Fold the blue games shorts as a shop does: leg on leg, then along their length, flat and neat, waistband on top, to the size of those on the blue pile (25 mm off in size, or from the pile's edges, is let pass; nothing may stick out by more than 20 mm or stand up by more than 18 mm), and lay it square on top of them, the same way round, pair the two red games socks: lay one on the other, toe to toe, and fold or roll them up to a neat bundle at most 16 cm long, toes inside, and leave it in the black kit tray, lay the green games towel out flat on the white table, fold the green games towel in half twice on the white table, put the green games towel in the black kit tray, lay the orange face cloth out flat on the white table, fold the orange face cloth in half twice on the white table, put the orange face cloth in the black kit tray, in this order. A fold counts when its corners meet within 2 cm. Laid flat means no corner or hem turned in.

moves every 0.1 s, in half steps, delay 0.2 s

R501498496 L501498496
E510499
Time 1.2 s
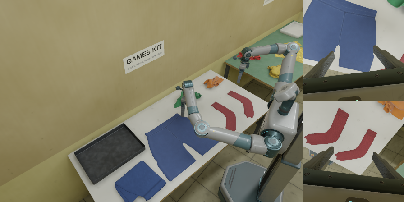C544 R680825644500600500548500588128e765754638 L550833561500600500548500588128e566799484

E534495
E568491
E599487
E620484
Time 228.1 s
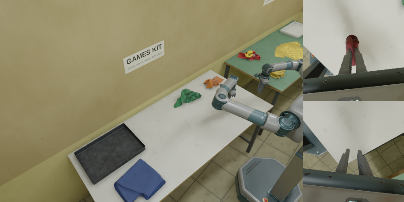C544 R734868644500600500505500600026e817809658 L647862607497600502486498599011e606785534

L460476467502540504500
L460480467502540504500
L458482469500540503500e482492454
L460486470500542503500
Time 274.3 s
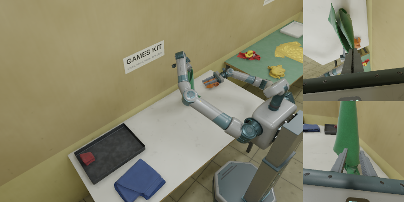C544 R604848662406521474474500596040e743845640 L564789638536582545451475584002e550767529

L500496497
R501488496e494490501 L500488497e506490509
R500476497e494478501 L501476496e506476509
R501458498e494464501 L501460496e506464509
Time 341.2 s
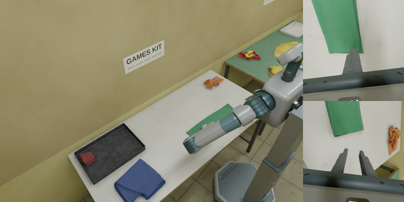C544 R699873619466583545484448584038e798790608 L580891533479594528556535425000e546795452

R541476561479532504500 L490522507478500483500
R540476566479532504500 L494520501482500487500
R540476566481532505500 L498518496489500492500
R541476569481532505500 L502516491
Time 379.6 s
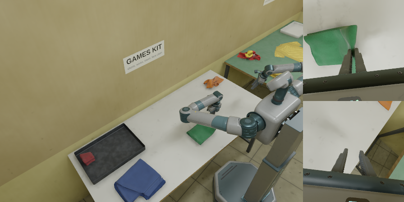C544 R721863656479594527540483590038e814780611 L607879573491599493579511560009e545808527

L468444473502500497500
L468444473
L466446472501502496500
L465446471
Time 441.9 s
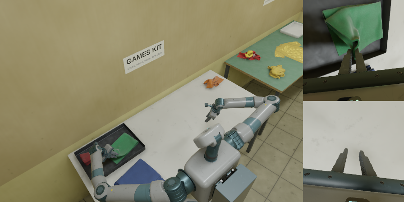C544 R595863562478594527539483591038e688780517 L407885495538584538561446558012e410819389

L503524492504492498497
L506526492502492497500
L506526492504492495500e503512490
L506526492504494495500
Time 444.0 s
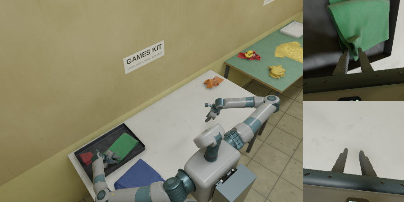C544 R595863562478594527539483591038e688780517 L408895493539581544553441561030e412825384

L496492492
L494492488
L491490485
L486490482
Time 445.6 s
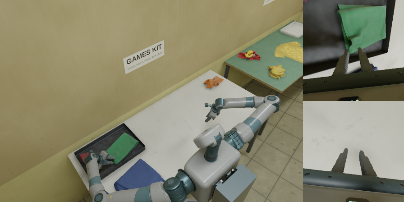C544 R595863562478594527539483591038e688780517 L400886486539581545553441561030e409820379

hold
hold
L497498500499500502497
L493498505496500502500
L490496513492498504500
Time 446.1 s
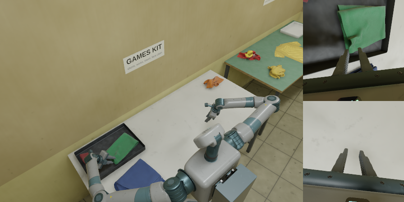C544 R595863562478594527539483591038e688780517 L400885486539581545553441561030e409820379

L485496519487498507497
L480494525483498509500
L477496530480498512497
L475498531479498514500
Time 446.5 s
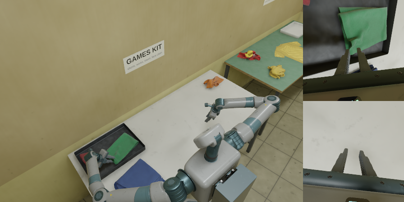C544 R595863562479594527539483591038e688780517 L398885488536584540554446564024e409818385

L475500531479498514497
L476506534482496516500
L475514539487496520497e510482571
L475526539490496523500
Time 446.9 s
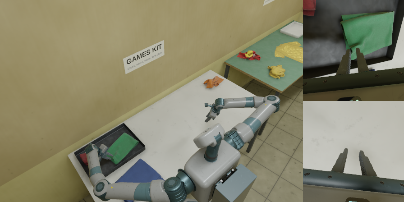C544 R595863562478594527539483591038e688780517 L395885493530590532557456570018e410815395

L477534535490496523497
L481538528492496519500
L484538518494496513497
L488534509
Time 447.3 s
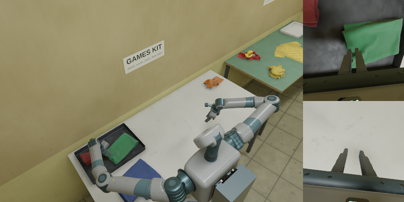C544 R595863562478594527539483591038e688781517 L390889500519595525559468574012e412813405

L493524502499500504497
L494514501
L494506501
L492500504
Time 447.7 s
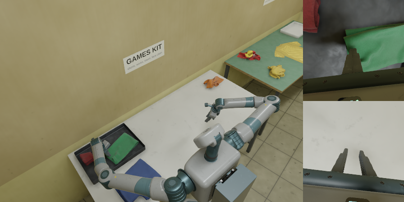C544 R595863562478594527539483591038e688780517 L388895503513596523560474576000e414815411

L491498505
L489498507
L488498509
L487498507
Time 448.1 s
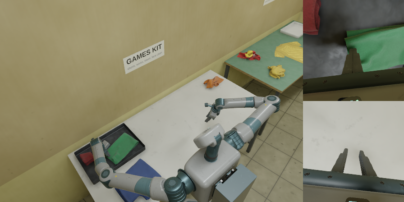C544 R595863562478594527539483591038e688780517 L387896504513597523560474575000e415815413

L487498507
L487500507
L487500507
L485498506
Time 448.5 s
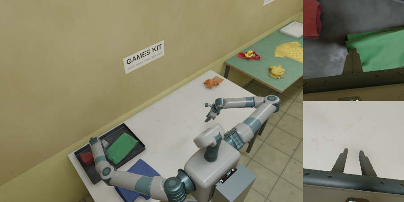C544 R595863562478594527539483591038e688780517 L385896505513596523560474575000e416815416

L487498507
L488498506
L489498504
L493498502
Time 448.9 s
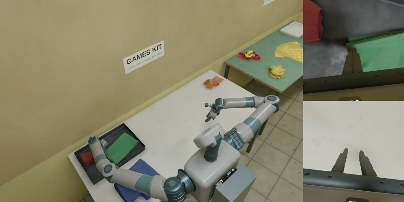C544 R595863562478594527539483591038e688780517 L382896507513596523560474575000e418815420

hold
hold
hold
L500492497500498500540
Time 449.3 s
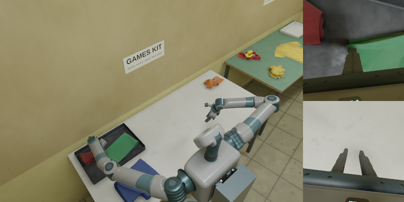C544 R595863562478594527539483591038e688780517 L381896508513596523560474575000e419815423

L500482497500500500540
L499466494501500498540
L499454492502502497510
L499442479503502492500
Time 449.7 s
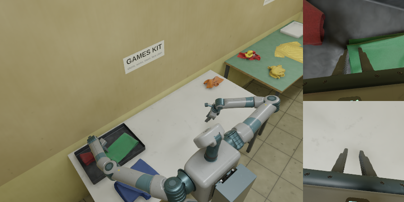C544 R595863562478594527539483591038e688780517 L380894508513597523560474576040e419813423

L500436467505504491500
L503432454507506488500
L506434447506506487500e472476442
L510434445504506488500e473474441
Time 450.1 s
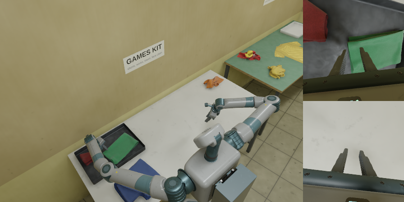C544 R595863562478594527539483591038e688780517 L380885505517596524560471574042e416811418

L512436446503506490500
L516436447502506491500
L518438448501506493500
L520442452501506496500
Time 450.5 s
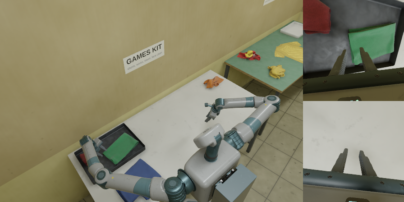C544 R595863562478594527539483591038e688780517 L382874496523594526561465571042e411807407

L519450456501506496500
L514460466
L511472476
hold
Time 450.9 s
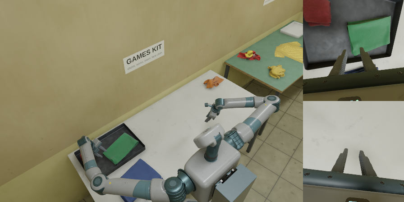C544 R595863562478594527539483591038e688780517 L385865488526593526562463569042e407804396

hold
hold
hold
L502504501500500500497
L501512508
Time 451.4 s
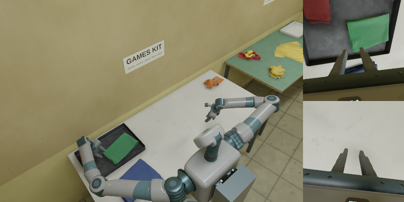C544 R595863562478594527539483591038e688780517 L385863487527593526562463569042e407803393

L500526520498500503497
L498540532498498506500
L498554542497498508497
L498564544498496509500
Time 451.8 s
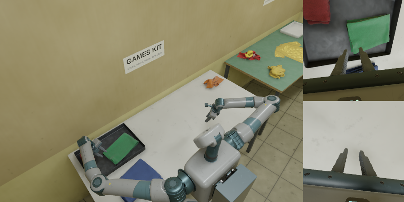C544 R595863561478594527539483591038e688780517 L385866489527593525562463569036e407804395

L501572547498496509497
L501576547497496510500e523524561
L503576545499496512497
L502574542497496513500
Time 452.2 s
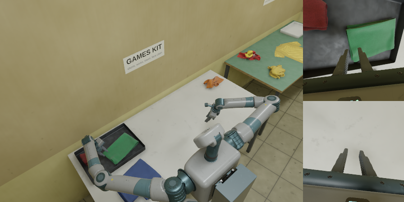C544 R595863562478594527539483591038e688780517 L385877497522595524562467571030e410808404

L500572533499496512497
L499564524500496510500
L496552512499496507497
L496534505
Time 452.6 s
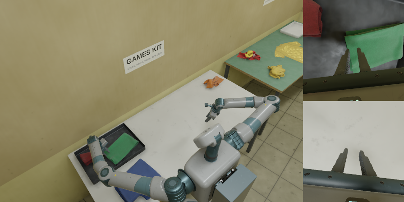C544 R595863562478594527539483591038e688781517 L385890504516596523563472573024e414812413

L496518505500500503497
L495508503
L493502505502500501497
L492498507
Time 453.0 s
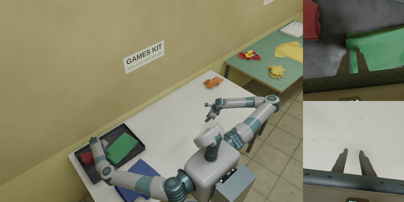C544 R595863562478594527539483591038e688780517 L385896506513596523563474573018e416815416

L491498508500500500497
L490498510500500500500
L490498510500500500497
L490498510
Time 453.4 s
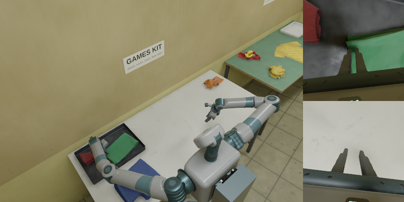C544 R595863562478594527539483591038e688780517 L383896507513596523563474573011e418815420

L491498508500500500497
L492498507
L495492503
L497484500
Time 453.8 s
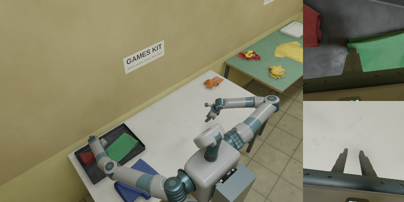C544 R595863562478594527539483591038e688780517 L381896509513596523563474573000e420815424

L498472496
L499458489
L501440476
L505424461e462466432
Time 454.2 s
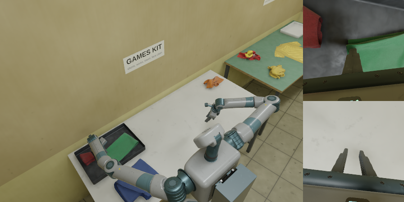C544 R595863562478594527539483591038e688780517 L381892510513597523563474573000e420813425

L512412446
L519406434
L523412429
L522422430
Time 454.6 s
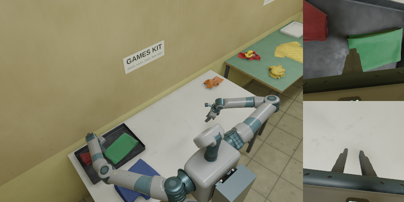C544 R595863562478594527539483591038e688780517 L381881504512597523563474573000e414809415

L520438442
L515456456
L509474472
hold
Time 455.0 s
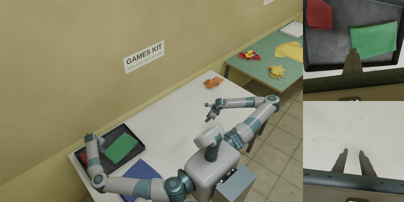C544 R595863561478594527539483591038e688780517 L385868493512597523563474573000e408803399

hold
hold
hold
B500499500
B500495500
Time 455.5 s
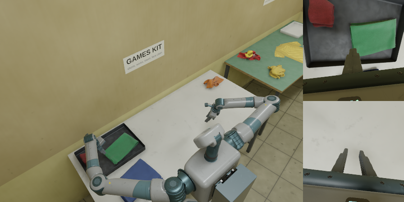C544 R595863562478594527539483591038e688780517 L385866491513596523563474573000e407802395

B500489500
B500482500
B500476499
B500471499
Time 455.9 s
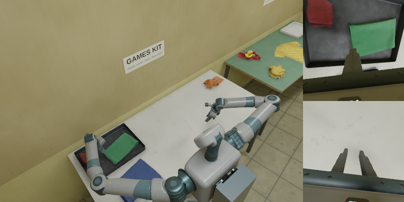C544 R596862563479594527539483590038e690780519 L387867492513596523563474573000e409802397

B500466499
B500461499
B500456499
B500451499
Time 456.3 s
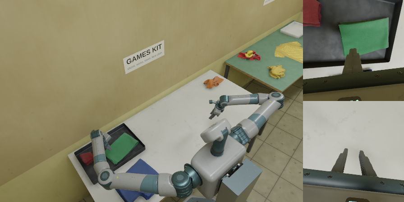C544 R608863572479594527539483590038e704780529 L399866501513596523563474573000e422802408

B501447499
B501443499
B500440499
B500437499
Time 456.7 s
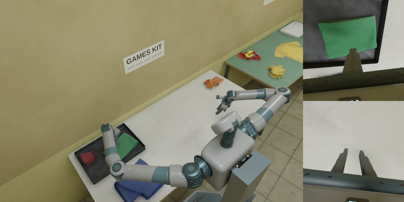C544 R626863585479594527539483590038e722780543 L417866516513596523563474573000e440802422

B500434499
B500431498
B500429498
B500428499
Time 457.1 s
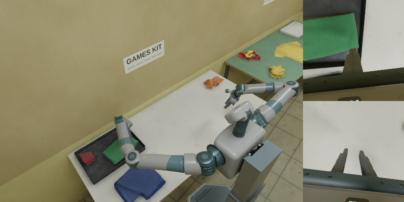C544 R646863600479594527540483590038e740780555 L436866531514596523563474573000e457802436

B500428499
B500428498
B501428498
B501428499
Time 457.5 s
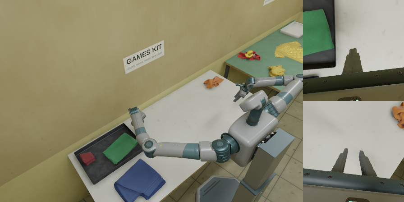C544 R676863622479594527540483590038e772780579 L465866554514596523564474572000e489802461

B500429499
B500431498
B500433498
B500436499
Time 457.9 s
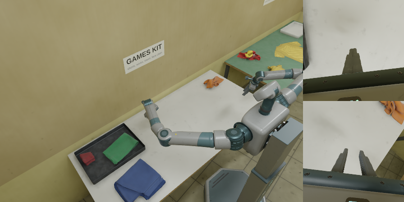C544 R698863639479594527540483590038e791780593 L488866572514597522564474572000e508802476

B500439499
B500442499
B500446499
B500450499
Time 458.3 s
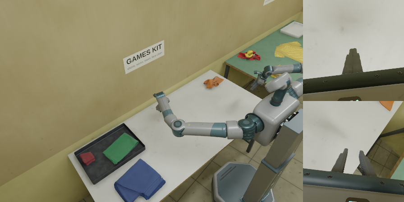C544 R722863656479594527541483590038e814780609 L511866590514597522564474572000e530802494

B500455499
B500460499
B501465499
B501470499
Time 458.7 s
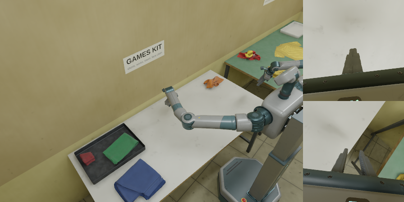C544 R742863671479594527541483590038e836780625 L531866605514597522565474572000e552802510

B500475500
B500481500
B500487500
B500493500
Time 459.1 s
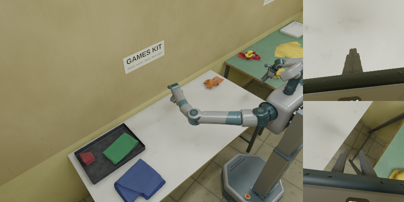C544 R752863678479594527541483589038e845781632 L541866613514597522565474572000e561802517

hold
hold
hold
hold
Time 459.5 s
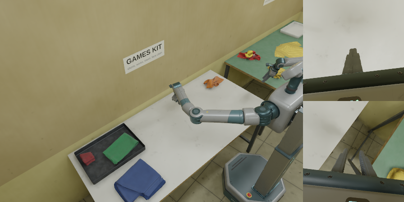C544 R755863680479594527541483589038e847781633 L544866614514597522565474572000e562802518

hold
R493496502500496500510
R482494507501492498500
R464490518501484496500
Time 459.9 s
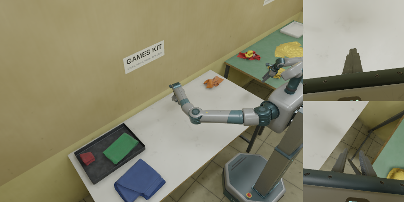C544 R755863679479594528541483589038e847781633 L543866614514596522565474572000e562802518

R447488531500474493500
R432486541500466493500
R423486547502460491500
R416486550502458491500
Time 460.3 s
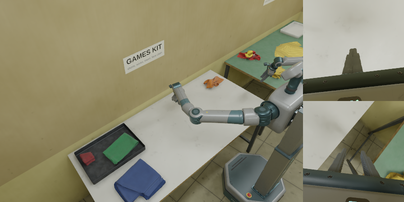C544 R750862682479594526533482593048e844787637 L543866614514596522565474572000e562802518

R416488550501456488500
R416490550501456488500
R417492551503456490500
R420494550503458490500
